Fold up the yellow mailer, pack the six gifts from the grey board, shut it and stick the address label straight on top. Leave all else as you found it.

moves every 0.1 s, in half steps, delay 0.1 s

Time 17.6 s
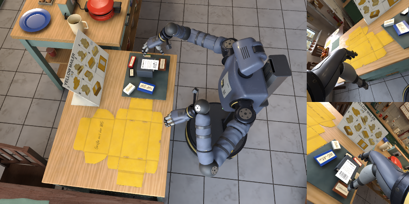C565 R497807477500600500400500498096t515488623i521606624m504606625r487607622l472604602e549817525 L528808366500600500600500502096t515512623i521394624m504394625r487393622l472396602e564805301

hold
R500496500 L500496500
R500486500e500486500 L500486500e500486500
R500470500e500470500 L500470500e500470500
R502456500e500458500 L502456500e500458500
R502448500e498452498 L502448500e498452502
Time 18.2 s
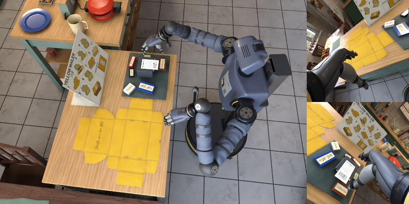C565 R497803477500600500400500498096t515488623i521606624m504606625r487607622l472604602e549814525 L528803366500600500600500502096t515512623i521394624m504394625r487393622l472396602e563802301

R500446500e496450498 L500446500e498450502
R500454500e498454498 L500454500e498456502
R500460500e500458500 L500460500e500460500
R500460500e500460500 L500460500e500460500
R500460500e500460500 L500460500e500460500
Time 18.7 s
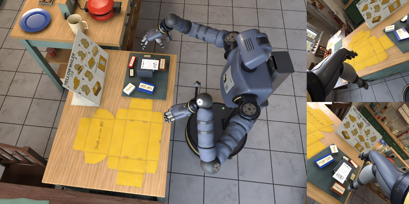C565 R497789478500600500400500498096t515488623i521606624m504606625r487607622l472604602e549799525 L528789366500600500600500502096t515512623i521394624m504394625r487393622l472396602e563787302

R500460500e500460500 L500460500e500460500
R500460500e500460500 L500460500e500460500
R500462500e500462500 L500462500e500460500
R500464500e500464500 L502464500e500464500
R502470500e502468502 L502470500e502468498
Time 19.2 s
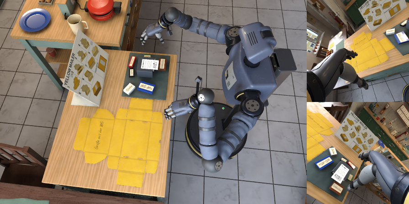C565 R497778477500600500400500498096t515488623i521606624m504606625r487607622l472604602e549789525 L528778366500600500600500502096t515512623i521394624m504394625r487393622l472396602e563777302

R502480500e506476505 L500480500e506474497
hold
L500500500
hold
R498498500
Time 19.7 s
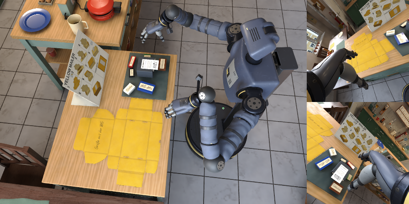C565 R497776478500600500400500498096t515488623i521606624m504606625r487607622l472604602e550786525 L528776366500600500600500502096t515512623i521394624m504394625r487393622l472396602e564774301

hold
B500500498
B500500493
B500500485
B500500476
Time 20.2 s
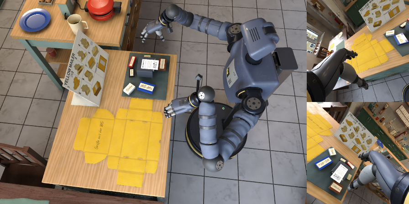C565 R498776480500600500400500500096t515488623i521606624m504606625r487607622l472604602e551786527 L527776368500600500600500500096t515512623i521394624m504394625r487393622l472396602e561773303

R502500504 B500500468
L500498504 B500500460
B500500452
B500500445
L500500502 B500500439
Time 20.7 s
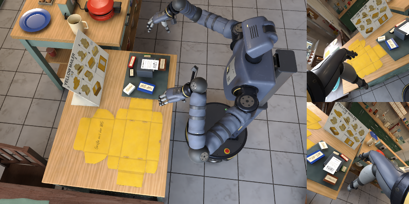C565 R509776501500600500401500516096t515488623i521606624m504606625r487607622l472604602e569786538 L520776386500600500599500484096t515512623i521394624m504394625r487393622l472396602e543773316

R502500502 B500500434
B500500429
B500500425
B500500421
B500500419
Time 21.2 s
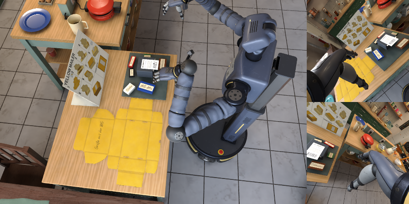C565 R535776531500600500409500542096t515488623i521606624m504606625r487607622l472604602e603786551 L514776418500600500591500458096t515512623i521394624m504394625r487393622l472396602e518773344

B500500417
B500500416
R503498501 B500500416
B500500417
B500500419
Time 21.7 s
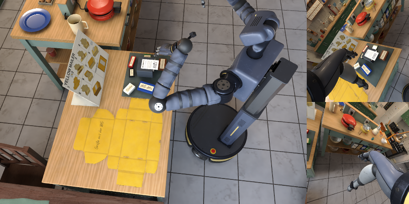C565 R569776554500600500424500565096t515488623i521606624m504606625r487607622l472604602e636786555 L518776451500600500576500435096t515512623i521394624m504394625r487393622l472396602e503773374

B500500421
R499500498 B500500425
B500500430
B500500435
B500500440
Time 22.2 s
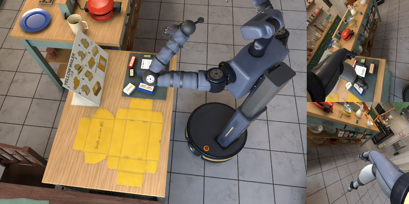C565 R609776567500600500445500584096t515488623i521606624m504606625r487607622l472604602e674786548 L531776481500600500554500416096t515512623i521394624m504394625r487393622l472396602e495773413

B500500447
B500500454
R498500499 B500500462
B500500469
R496498498 L499500497 B500500478
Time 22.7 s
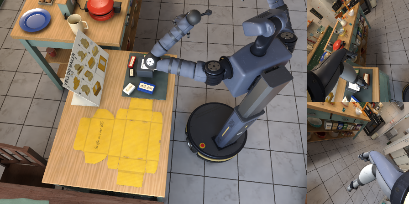C565 R635776569500600500461500592096t515488623i521606624m504606625r487607622l472604602e697786538 L543776498500600500539500408096t515512623i521394624m504394625r487393622l472396602e496773440

B500500486
R496500500 L497500496
L496500498 B494500501
R498500499 B484500506
B472500509
